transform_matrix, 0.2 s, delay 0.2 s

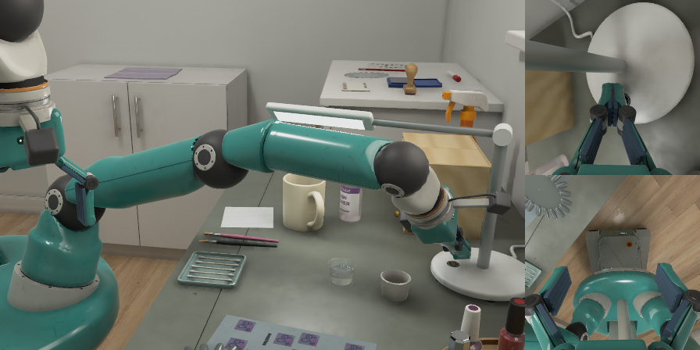R 480 33 935, 0 0 -100, 0 -100 0, 96. L 590 629 787, -1 70 -72, 48 -63 -61, 0. Camera 1049 -83 1189, -77 55 -33, 58 81 0
right matrix: 1.000 0.000 -0.001 0.480 0.000 -1.000 0.000 0.033 -0.001 0.000 -1.000 0.935; gripper: 0.096
left matrix: 0.877 0.480 -0.009 0.590 0.350 -0.627 0.696 0.629 0.328 -0.614 -0.718 0.787; gripper: 0.000

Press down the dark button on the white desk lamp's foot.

left matrix: 0.877 0.480 -0.009 0.587 0.350 -0.627 0.696 0.630 0.328 -0.614 -0.718 0.782
